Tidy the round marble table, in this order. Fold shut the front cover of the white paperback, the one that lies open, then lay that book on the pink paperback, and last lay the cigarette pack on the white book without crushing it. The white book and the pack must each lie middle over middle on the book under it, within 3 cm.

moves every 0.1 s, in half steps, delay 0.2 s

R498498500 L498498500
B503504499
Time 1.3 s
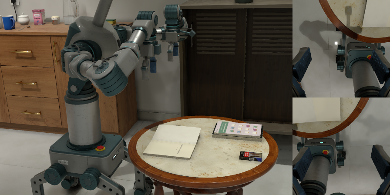C519 R494608621499600499471499404096e462588559 L523613709499600500470500404096e533593780

B511515495
B520526491
B525533489
R503494512 B524532489
B517523492
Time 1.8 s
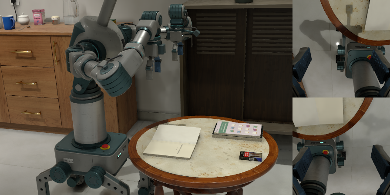C519 R503608626499600500469500405096e470588565 L533614712499600501468500405096e544593785

hold
L491492491
hold
hold
hold
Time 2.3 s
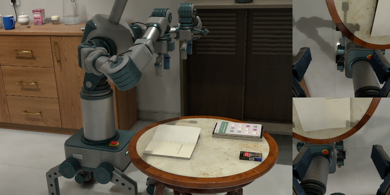C519 R507608629499600499467499405096e472588567 L539613715499600500467500406096e552592785

hold
hold
hold
hold
hold
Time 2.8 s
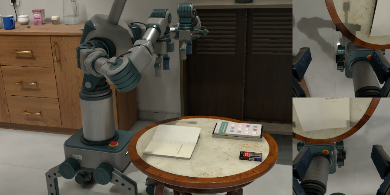C519 R507608630499600499467499405096e473588568 L539613716499600500467500406096e552593786

R497524488504500498494e468506485 L495522488490500503494e492504519
R496554476508500497486e431506469 L489550475480500506486e485510536
R492574465512500495500e408510465 L487568467473498509500e480534540
R492586461515498492484e400526468 L486578461467498509486e474556541
R492592457516498494500 L486584459465498510500
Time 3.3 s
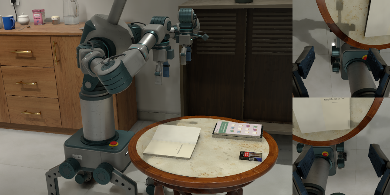C519 R507619625501600504467504406082e461589563 L537623711495599488468487406082e549596792

R492592457516500494489 L486586459465498510489
R492594459515500492500 L486586459465500512500
R492594459515498492489 L486584459465500510490
R492594457513498493500 L486586459463498510500
R492594457513500493490 L486586461463498510490
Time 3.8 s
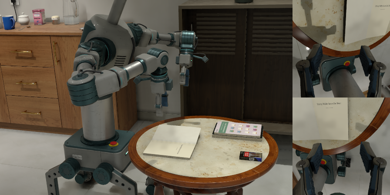C519 R505645614505598520470521407057e436598559 L533647699485589458472455415057e540613801

R492594457515500492500 L486586461465498510500
R492592459513500493492 L486584461465498510492e465550510
R492584461512500495500 L486578465467498509500
R493568469510500495500 L489564471473498507500
R496538482506500495500 L492536483484498504500
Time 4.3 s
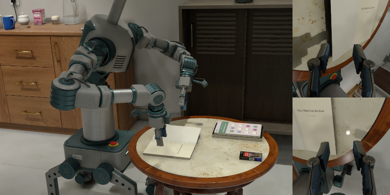C519 R502671603510594533472534410040e424600559 L530670689478570432479429433041e530627805

R497510494 L498510496
L500500502
hold
R500496502
hold
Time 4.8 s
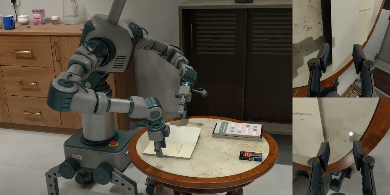C519 R502676600512593535473537411040e423601560 L529675686477565427480424438041e528631804

R500494504 L498496502
R501492506 L498494502
L498494502
hold
hold
L493522493
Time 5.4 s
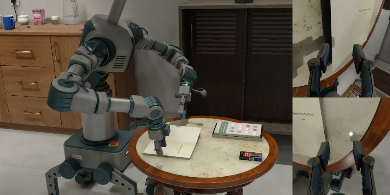C519 R502675601512593535473537411040e423601560 L529674686478565427480424438041e528631805

L486542481
L481542470
L480530464500500500500
L482510460
L484492459504500500500
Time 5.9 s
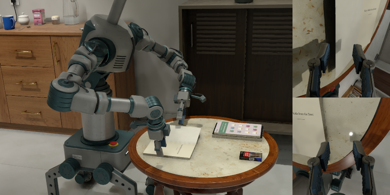C519 R502675601511593535472537411040e423601559 L526682681477565427480424438041e527638798

L484462459514500497500
L486438459523500492500
L485432453529500489500
L481440448533498489500
L478450440535498488500e554476362
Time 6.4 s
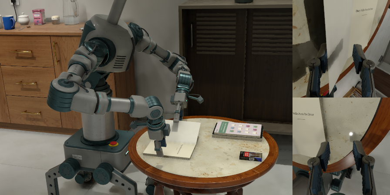C519 R502675601512593535473537411040e423601559 L522675670479574436477433430041e536640781

L477460432535500488500
L473472426533500491500
L470486423533500491500
L472502422531500491500
L472514424529500491500
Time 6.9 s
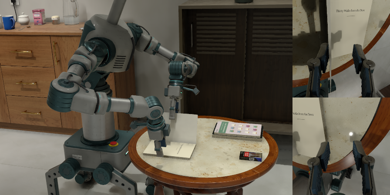C519 R502675601511593535473537411040e423601559 L516665651488592463473461412041e545633741

L473514430525500491500
L476506438519500492500
L486484463506500497500e485478449
R501496506 L497466494492500501500
R505500526 L514482537482500504500
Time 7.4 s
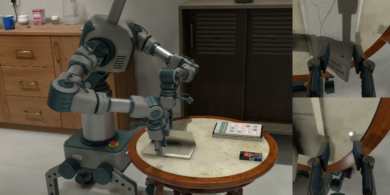C519 R502675600512593535473537411040e423601559 L510668632495599486470485406041e538626714

R509506545e530514499 L523512568479500506500
R512510559 L526542576479500508500
R514510563500500500500 L523560566480500506500
R512510559 L518560555486500503500
R509508549 L512548541490500503500
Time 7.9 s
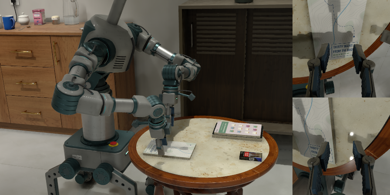C519 R505678612511593535472537411040e430605560 L514673646491595469472467410041e543635738

R505504530 L506526521494500503500e498510536
L501508508
hold
hold
hold
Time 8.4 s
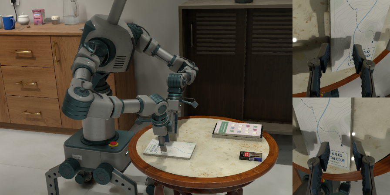C519 R506679619511593535472537411040e434608560 L516680651489593464472463412041e542639747

hold
R498498500
hold
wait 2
R500514502 L500514500
R500530504 L500530498
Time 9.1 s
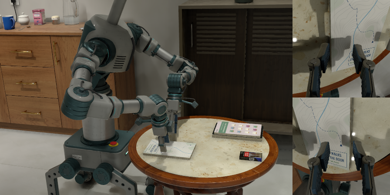C519 R506680619511593536472537411040e434608560 L516680651489593464472463411041e542639747

R503538506 L500538498
R502536504 L500536498
R500530504 L498530500
R500522504 L500522500
R500510502 L500510500
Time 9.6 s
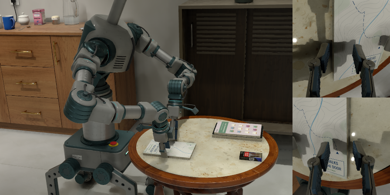C519 R506689619511593536472537411040e436612561 L516689650489593465472463411041e539643748

hold
R501508506 L500506500
hold
L500504498
R504500518 L495500488
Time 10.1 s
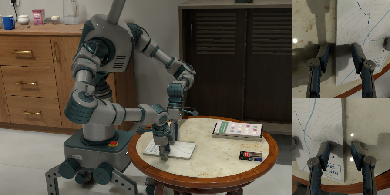C519 R506690619511593534472536411040e437613561 L516690651489593465472463411041e539643748

R507494525 L492494479
R509492525 L492496477
R506492520 L494494482
R504488516 L495486488
R501476512 L495474490
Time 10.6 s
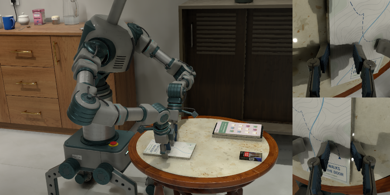C519 R508690622511593534472536411042e439614562 L515690648489593466472464411043e538643744

R501454512504500498507 L495452490e511480491
R501440514 L493436491494502501507
R501440514 L493438493
R501452514 L493450493
R501470514 L495470492
